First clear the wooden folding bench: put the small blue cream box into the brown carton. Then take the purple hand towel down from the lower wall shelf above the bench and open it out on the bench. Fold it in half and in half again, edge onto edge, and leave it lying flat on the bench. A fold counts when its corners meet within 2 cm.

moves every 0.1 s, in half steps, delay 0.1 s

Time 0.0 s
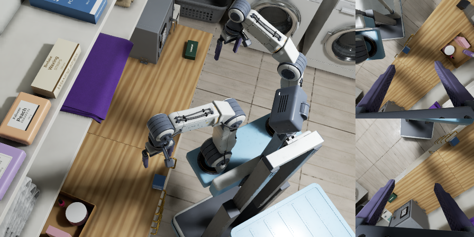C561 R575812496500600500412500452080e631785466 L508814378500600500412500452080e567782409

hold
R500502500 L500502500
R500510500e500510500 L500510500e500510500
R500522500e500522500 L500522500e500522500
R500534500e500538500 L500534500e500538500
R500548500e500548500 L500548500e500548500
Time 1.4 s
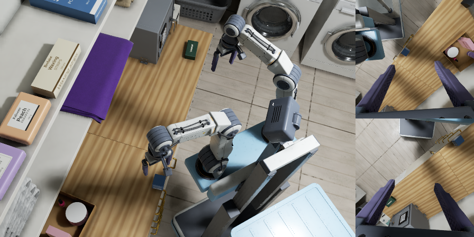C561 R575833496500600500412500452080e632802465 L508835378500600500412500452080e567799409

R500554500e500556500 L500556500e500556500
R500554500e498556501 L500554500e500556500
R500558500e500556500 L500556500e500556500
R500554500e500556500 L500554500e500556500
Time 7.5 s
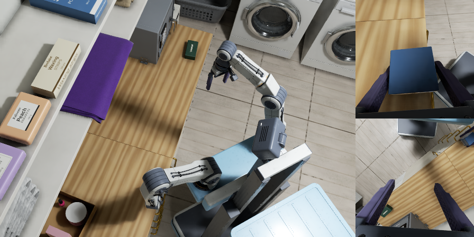C561 R575869496500600500412500452080e631841466 L516992422514573567598500479074e510872381

L499452484
L499476492
hold
hold
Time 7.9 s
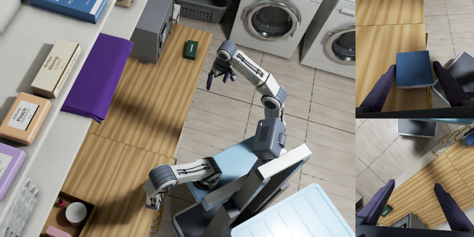C561 R575869496500600500412500452080e631841466 L516986420514573567598500480074e515867381

L500498500502500499481
hold
hold
hold
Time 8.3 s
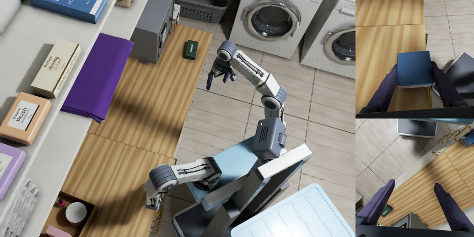C561 R575869496500600500412500452080e631841466 L516986420514572567598500480060e515866381

hold
L500500500500500500494
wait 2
L485450500500496500500
L468402500500490500500
L440372496500482500500
L416376493500476500500
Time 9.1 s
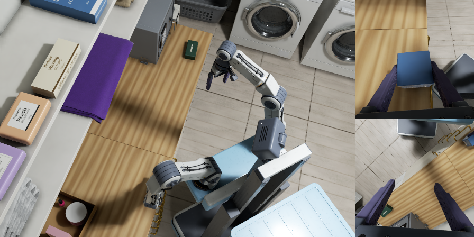C561 R575869496500600500412500452080e631841466 L512975420511573568599500484060e523858386

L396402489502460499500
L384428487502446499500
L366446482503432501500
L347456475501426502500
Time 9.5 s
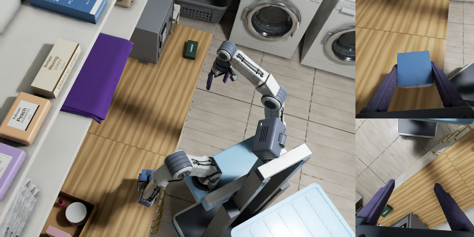C561 R575869496500600500412500452080e631841466 L494961418494573568600499509060e530851390

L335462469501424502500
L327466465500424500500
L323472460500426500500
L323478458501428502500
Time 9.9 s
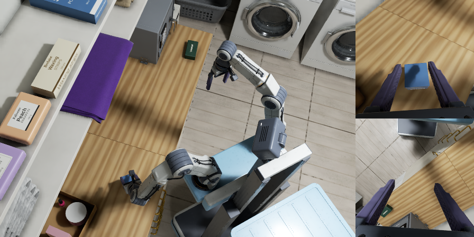C561 R575869496500600500412500452080e631841466 L468956413468573560588499548054e529851392

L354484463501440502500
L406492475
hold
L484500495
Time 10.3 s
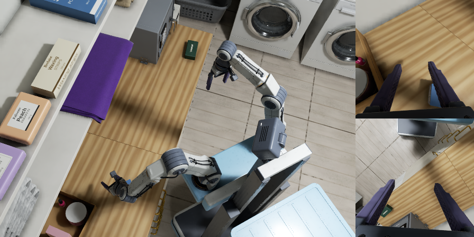C561 R575869496500600500412500452080e631841466 L450954408454572551573499568054e525853393

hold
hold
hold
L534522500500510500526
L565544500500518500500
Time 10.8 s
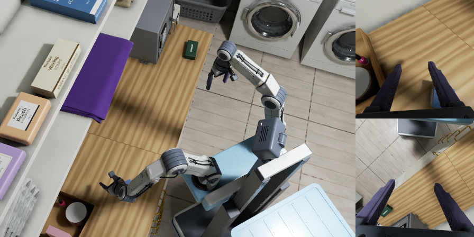C561 R575869496500600500412500452080e631841466 L449954408453572550573500569054e525853393

L592562500500526500500
L603568501500530500500
L608572501500530500500
L601568501500530500500
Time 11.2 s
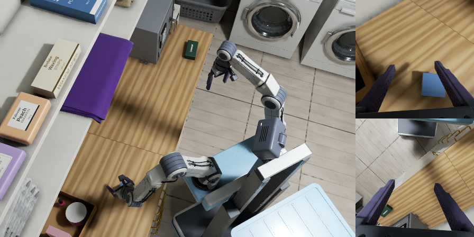C561 R575869496500600500412500452080e631841466 L463963408460572556581500558080e525855390

L574550501500522500500
L542528501
hold
hold
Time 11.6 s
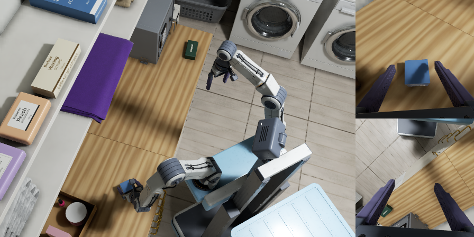C561 R575869496500600500412500452080e631841466 L474971408466572560587500549080e523858385

hold
hold
L496544508500502500500
L492584515
L493598517
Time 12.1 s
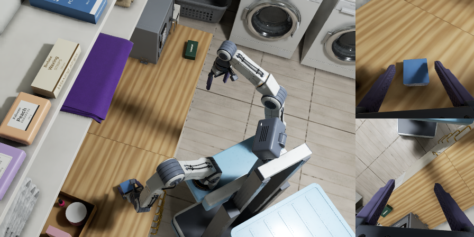C561 R575869496500600500412500452080e631841466 L474976409467572561588500548080e519862383

L495582512
L498548507
L499524503
hold
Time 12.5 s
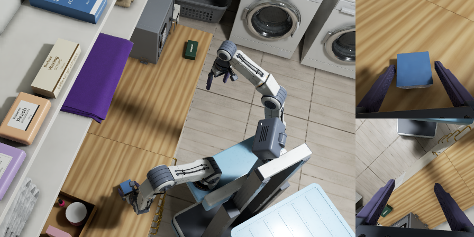C561 R575869496500600500412500452080e631841466 L473986411467572561588500548080e512869381

L500502500500500500460
L500502500499500498460
L500500500499500498460
L502500499500500500490
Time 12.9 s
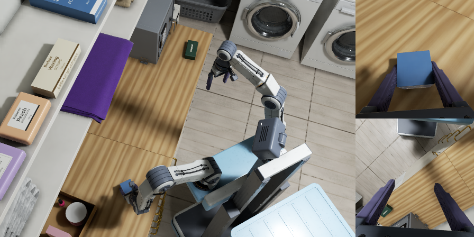C561 R575869496500600500412500452080e631841466 L473986410467572561588500548060e512870381

L502500499500500500490
L502500499500500500490
hold
L500500500
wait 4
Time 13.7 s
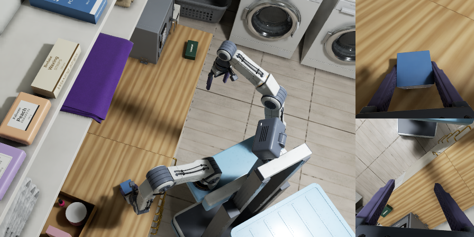C561 R575869496500600500412500452080e631841466 L473986410467572561588500548060e512870381

L491450499500494500500
L482400495500488500500
L463360491500484500500
L447354485500482500500
L418380480500474500500
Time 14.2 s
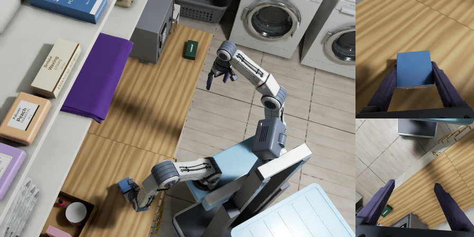C561 R575869496500600500412500452080e631841466 L470972410464573558585500553060e522858387

L395410473500464500500
L374446469500454500500
L363470464501448502500
L356486462501446502500
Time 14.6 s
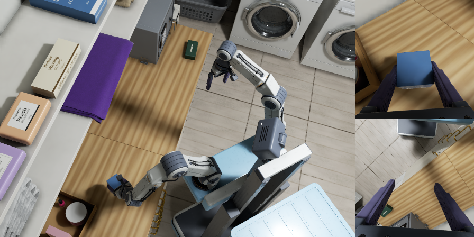C561 R575869496500600500412500452080e631841466 L453958405454573550573500568060e524855392

L352492459501448502500
L350496458501450502500
L350498458501450502500
L350498458500450500500
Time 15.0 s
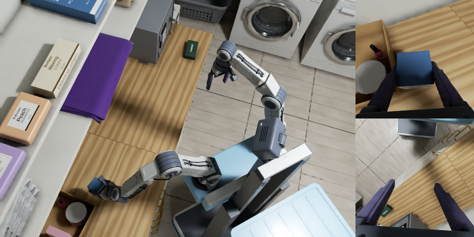C561 R575869496500600500412500452080e631841466 L430957399442573536552500585060e516860393

L354498458498450501500
L368498461496454501500
L383498464492456502500
L393498467492458502500
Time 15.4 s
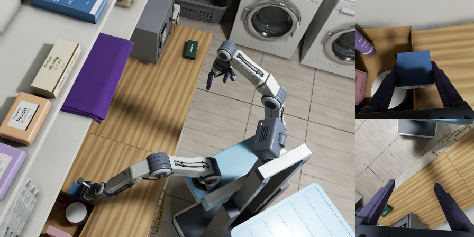C561 R575869496500600500412500452080e631841466 L409957393435574519529500596060e507869395

L390496466494458502500
L382498466501460502500
L385510468503468503500
L393530473505480503500
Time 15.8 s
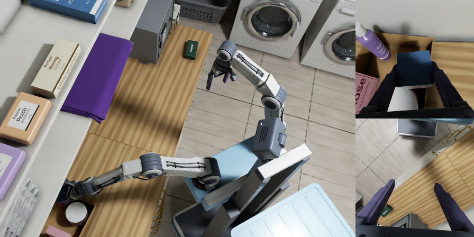C561 R575869496500600500412500452080e631841466 L391957388433574504508502600060e498881398

L407544477
L436540485503498503500
hold
L488510495501500502500
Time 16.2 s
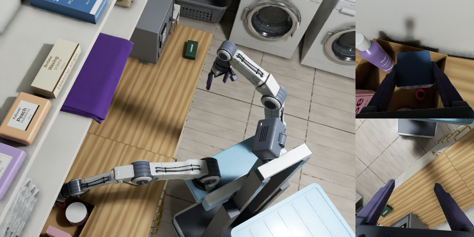C561 R575869496500600500412500452080e631841466 L377963385432573501502500600060e491900396

hold
hold
hold
L500524500
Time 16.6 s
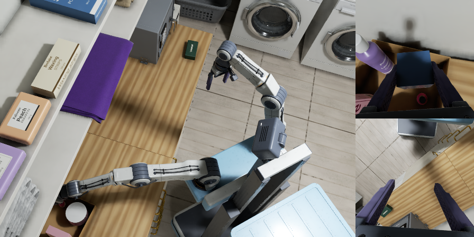C561 R575869496500600500412500452080e631841466 L376963384431573501502500600060e491901396

L500550500
L500574500
L500580500
L500582500
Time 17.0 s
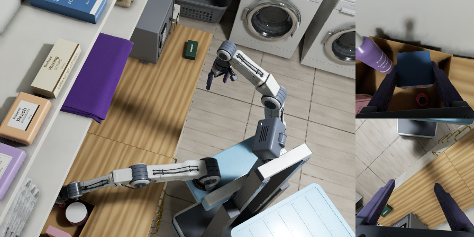C561 R575869496500600500412500452080e631841466 L376971384431573501502500600060e490907396

L500580500
L500566500
L500546500
L502526499
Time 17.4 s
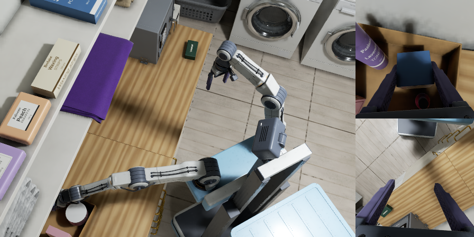C561 R575869496500600500412500452080e631841466 L376983384431573501502500600060e489915396

L500514500500500500512
hold
L500504500
hold
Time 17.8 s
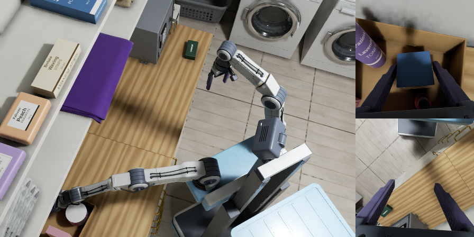C561 R575869496500600500412500452080e631841466 L376985384431573501502500600072e489916396

hold
hold
R473502509507482510500 L523456499497506499500
R447504519513466521500 L546412500497514497500
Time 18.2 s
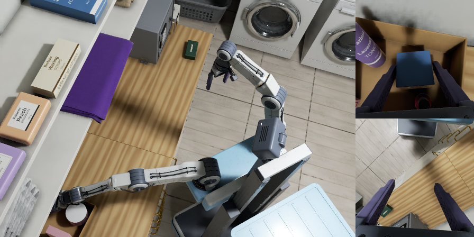C561 R574869497499600501413499451080e631841466 L377985384432573501502500600072e489915396

R423506527522450531500 L570370501496520495500
R413506530526444534500 L585360504496526493503
R409504531530442535500 L590376511494538496500
R415502529531444532500 L588400518492552502500
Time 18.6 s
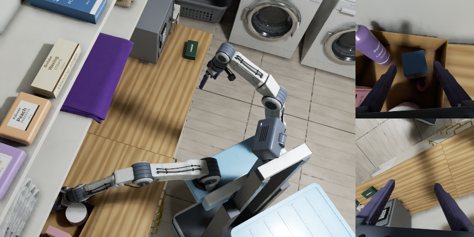C561 R561870501481598510431494428080e632841465 L388965385434575508515503599075e496888394

R417502529535446531500 L589420522490566509503
R412502528539446530500 L595428526488576514500
R409500531543444530500 L604426530487584519500
R407498530548444531500 L613420531488586521500
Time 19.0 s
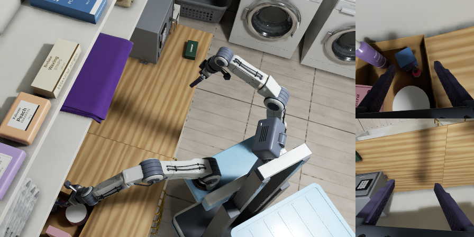C561 R550871505464591519452499412080e634840464 L401954388436573525545509589078e503876391

R407496532550444530500 L615418532488586527500
R409494529553448527500 L614414529491582537500
R410492529555450527500 L610414528494578546500
R412490528557454526500 L609410526496576554500
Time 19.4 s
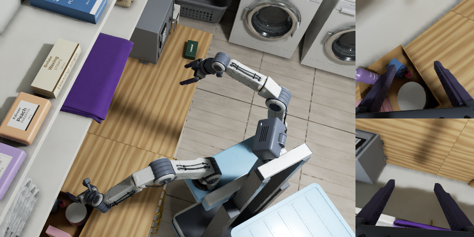C561 R533870510442576528482522404080e635840462 L420940393442564550578527556078e516863387

R414488527559458527496 L608402528499574557500
R419486528561462527500 L605394533500574559500
R420484526565464527497 L599384542498570559500
R422482525568466529500 L589378549497562564500
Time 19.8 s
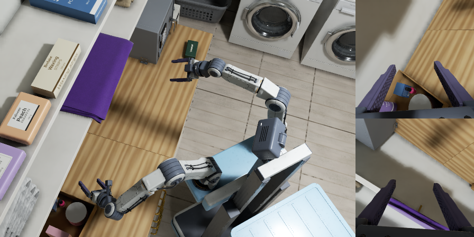C561 R520868515425556535497550414073e634840463 L437924398448548571581553524078e524857384

R424482524570470530500 L579370557498548572500
R426480524574474529500 L564366561498534580500
R431478520572478527495 L552368563501522582500
R440480515564484524500 L540380559500512573500
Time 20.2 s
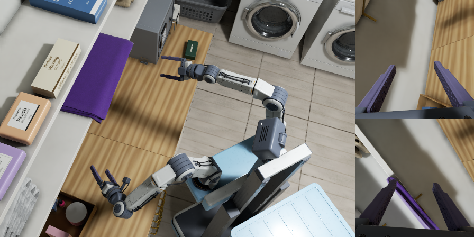C561 R509866518414533539500576435068e632841464 L447906406450531581561579508078e531851387

R449482512555490520500 L530394553502508565500
R456484514550494518500 L525402551502508558500
R453482517554496518500 L525390559503508562500
R445480518561498520496 L529370571502508573500
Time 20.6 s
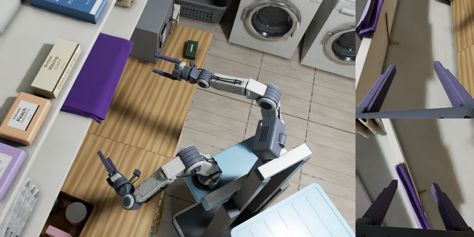C561 R501863520409511540494592461068e626843466 L452889414447512584530595505078e540846393

R437478518568500522500 L534352581503510583500
R435478519570504522500 L538346585503510587500
R450484514554504518500 L531380564503508568500
L520426538
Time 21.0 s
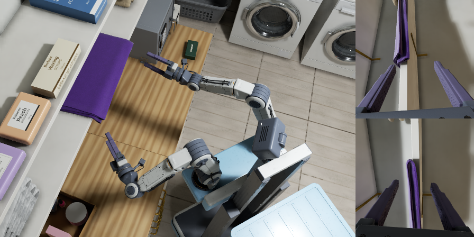C561 R491860523409486539483599496064e616847470 L456867427451489586487599506078e547842399

L511468515502502518500
R498498501505500503500
hold
hold
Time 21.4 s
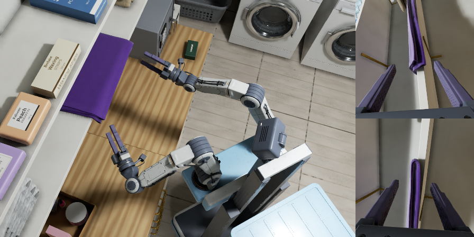C561 R489859524410479538480598506064e611850472 L458860430454482587475597507078e549841401

R468492519498500494500 L483494531
R436486535496502489500 L467490561
R415482548496502487500 L454488586
R415484548496502487500 L451486591
